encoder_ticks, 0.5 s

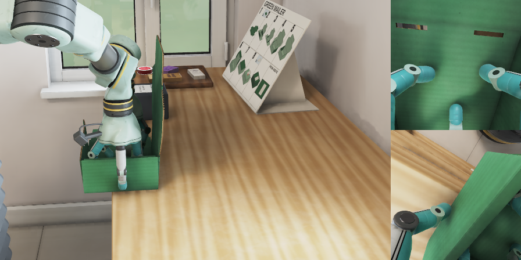R joints 99 23 -126 98 112 -66 -1, 496 -126 805, 1 1 -100, 1 100 1, 52, tips 0 -15 148, 51 30 147, -16 22 153. L joints 71 15 -84 87 -144 109 71, 505 32 796, 1 0 -100, 82 57 1, 61, tips 0 40 146, 31 -19 145, -33 -19 145. Torso joints 335. Base. Camera 494 -1341 1355, 12 93 -34, 99 -13 0
3169,2313,615,3159,3320,1299,2038,52,0,-15,148,51,30,147,-16,22,153,2854,2224,1095,3042,406,3290,2851,61,0,40,146,31,-19,145,-33,-19,145,335,0,0,2048

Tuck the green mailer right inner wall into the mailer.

3172,2312,613,3160,3330,1291,2039,31,0,-11,146,42,24,147,-4,2,147,2843,2224,1092,3034,406,3284,2850,71,0,43,146,37,-22,146,-37,-21,146,334,0,0,2048
